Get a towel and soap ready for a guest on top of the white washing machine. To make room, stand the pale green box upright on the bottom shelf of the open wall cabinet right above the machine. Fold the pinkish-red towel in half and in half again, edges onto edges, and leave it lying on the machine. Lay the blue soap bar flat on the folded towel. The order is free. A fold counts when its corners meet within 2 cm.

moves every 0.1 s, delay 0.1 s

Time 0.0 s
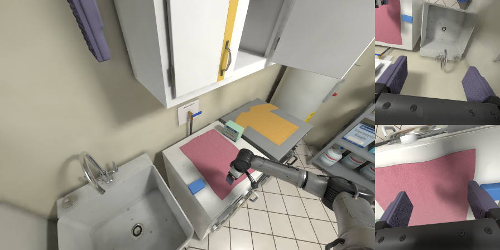C544 R567689342500600500420500440094e630621293 L471511277500600500420500440094e443491205 E464544

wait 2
L499502501500499500500
L499504502500497501500
L498506504499495501500
L498508506499493502500e498504507
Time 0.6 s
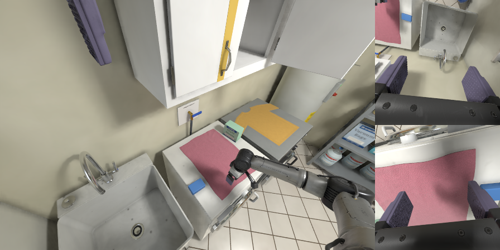C544 R567689342500600500420500440094e630621293 L471512277499600500422499438094e443491205 E464544

L497511507499491502500e496505508
L496514508499489503500e496505508
L495516509500487504500e496505509
L495519510500486504500e496506510
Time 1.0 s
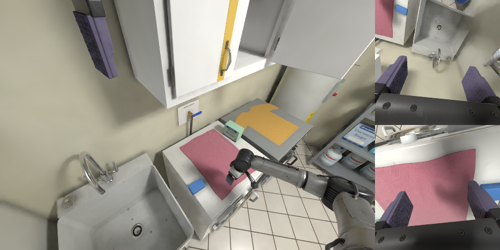C544 R567689342500600500420500440094e630621293 L469517281496600498432495427094e442493208 E464544

L496521511500484504500e496507512
L495523512500482505500e496509514
L495525513500481506500e496510515
L495527513501481506500e496511515
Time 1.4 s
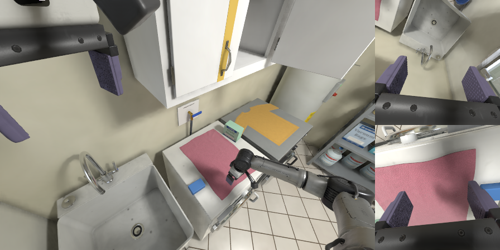C544 R567689342500600500420500440094e630621293 L467527286489599496453491412094e440496213 E464544

L495529513502480506500e495511515
L495531513503478507500e495513516
L496532514504477507500e495514518
L497534514504477507500e495515518
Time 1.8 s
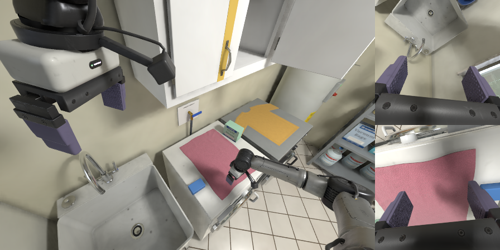C544 R567688342500600500420500440094e630621293 L465540292481598494484491402094e438501220 E464544

L497535513505477507500e495516518
L498536512507477508500e495517518
L499537512508477507500e495518518
L501538512509477507500e495519518
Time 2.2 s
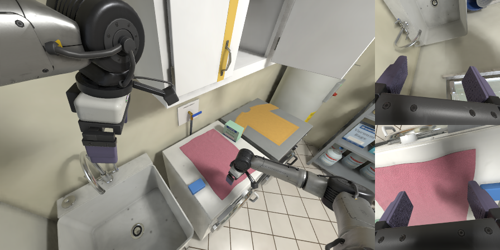C544 R567689341500600500420500440094e630621293 L464555297472596494520500402094e436508228 E464544

L502539511510477506500e496520518
L504538509511477506500e496521517
L505538508512477505500e496523518
L508538508512477504500e497523517
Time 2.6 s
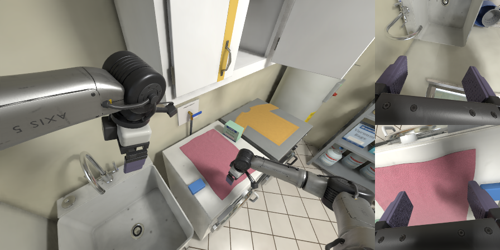C544 R567689342500600500420500440094e630621293 L465572302465593498552517416094e434517236 E464544

L509537507513478503500e498523516
L510537506514479502500e498524515
L511536506515479501500e498525515
L513534505515480500500e499525515
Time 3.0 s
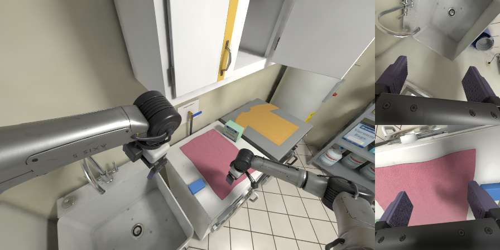C544 R567689342500600500420500440094e630621293 L469589305460592504574534443094e433527243 E464544

L515532504515481499500e500524513
L516532503515481498500e500525512
L517531502515481496500e501525512
L518528501515482495500e500524510
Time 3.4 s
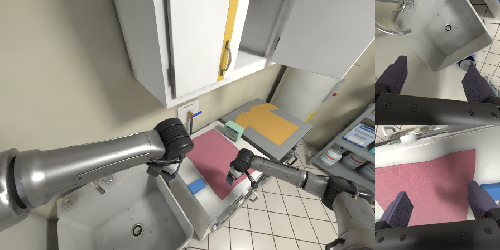C544 R567689341500600500420500440094e630621293 L475603306460591513587542476094e433538250 E464544

L519526500514483494500e502524510
L519524499513483493500e503523509
L519523499513484493500e503522508
L520521498513485492500e503521507
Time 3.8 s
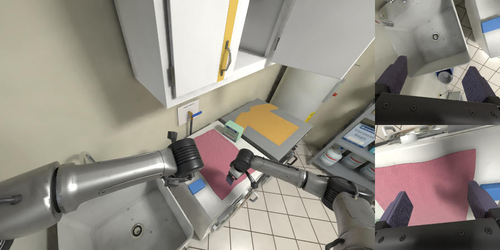C544 R567689342500600500420500440094e630621293 L483614306464591522593535508094e434549254 E464544

L520519497512486491500e503519506
L519517497510487491500e502519505
L518515497509488491500e503519505
L517513497508488491500e503516504
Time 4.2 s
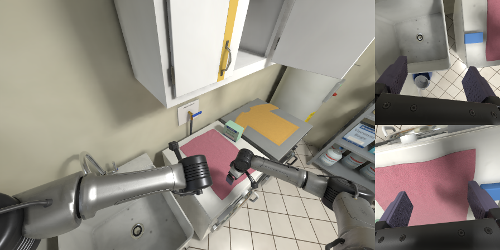C544 R567689342500600500420500440094e630621293 L492622305470590530592520532094e435558257 E464544

L516511497508489492500e504516504
L515510497507491492500e503514503
L514509497505492492500e502511502
L511507497504493493500e503509502
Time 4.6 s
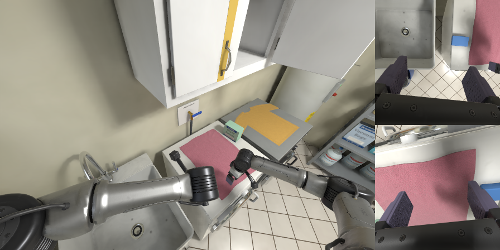C544 R567689342500600500420500440094e630621293 L499627304476590536588504548094e436564258 E464544

L510505497504494494500e503510502
L508504498503495496500
L506504498502496497500
L504502499502497497500
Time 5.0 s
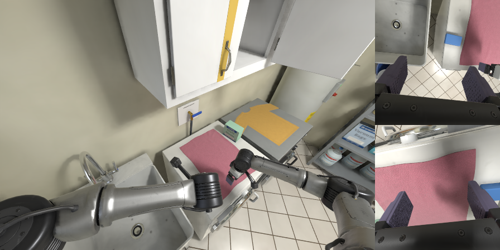C544 R567689342500600500420500440094e630621293 L503630303480590539583495556094e437569259 E464544

L503501499
hold
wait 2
R500500501
R499501503501498500500
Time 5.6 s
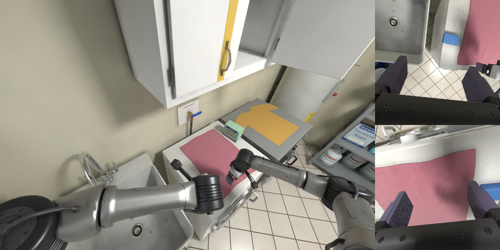C544 R567689342500600500420500440094e630621293 L504630303481590540582492557094e437570259 E464544

R496502507503496501500
R493503513506493502500e497498506
R491503518508489502500e496496509
R490503524510486502500e494496510
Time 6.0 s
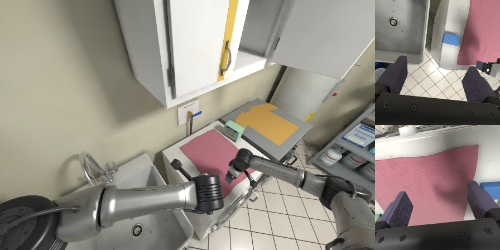C544 R566690345498600505424502435094e629621294 L504630303481590540582492557094e438570259 E464544

R488503528512484502500e493496511
R487501532515481502500e493494513
R486499536518477501500e492494514
R486497540520474499500e491493515
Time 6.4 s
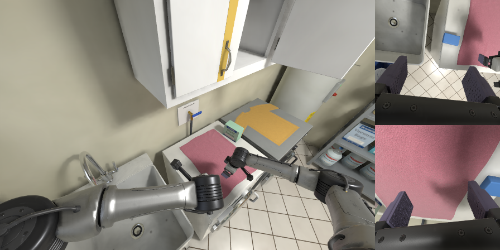C544 R560691357492597521441513420094e625620299 L504630303481590540582492557094e438570259 E464544

R485494542521471497500e490491516
R485490543523469496500e490489516
R485486544526467494500e491487516
R487483543527465491500e491485516
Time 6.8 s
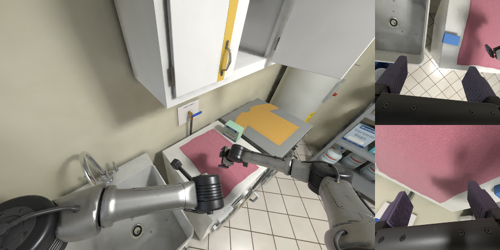C544 R554689374481587545480541411094e621616306 L504630303481590540582492557094e438569259 E464544

R488479541528464489500e491485516
R490476538529463487500e492484515
R493475533529463485500e494482514
R496473528529463483500e495480513
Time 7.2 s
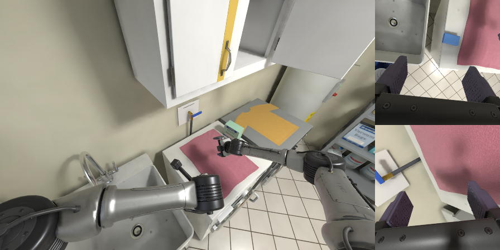C544 R548680392463568563532573439094e617610313 L504630303481590540582492557094e438570259 E464544

R499473524529464482500
R502475519528465482500
R506477514526466481500
R510479511525467481500
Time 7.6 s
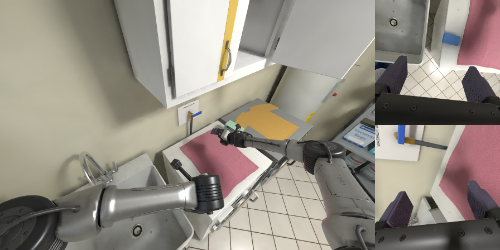C544 R548669403443553563569572502094e615601318 L504630303481590540582492557094e437570259 E464544

R513481507523469482500e499482506
R516484502520471483500e500482505
R518484501519473484500e501484504
R519488499517475486500e501486502
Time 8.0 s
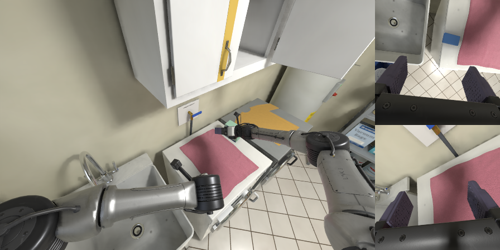C544 R553660406430550551571541557094e615593320 L504630303481590540582492557094e437570259 E464544

R519490498514478487500e501488502
R519491497511481489500e502489500
R518493496509484491500e501491502
R515495496507487492500
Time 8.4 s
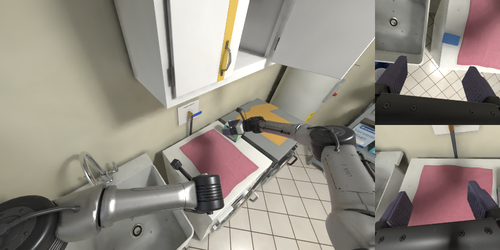C544 R561655405425554537551513585094e616588321 L504630303481590540582492557094e437570259 E464544

R511496497505490494500
R509497498503493496500
R505498499502496498500
hold
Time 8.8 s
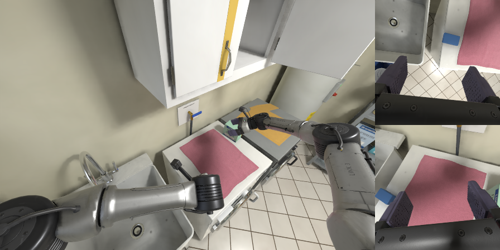C544 R567654404425559530537501593094e616586321 L504630303481590540582492557094e437570259 E464544

hold
R500501500 L500501500
R500505500e499503501 L500505500e500504500
R500511500e499509501 L500511500e500511500
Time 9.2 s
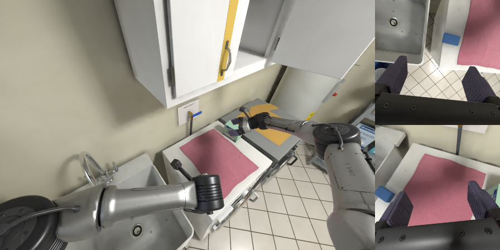C544 R567654404425559529536500593094e616586321 L504630303481590540582492557094e437570259 E464544

R500518500e499517501 L500518500e500518500
R500524500e498522501 L500524500e500522500
R499526500e498524501 L500525500e500523500
R499524500e499523500 L500523500e500523500
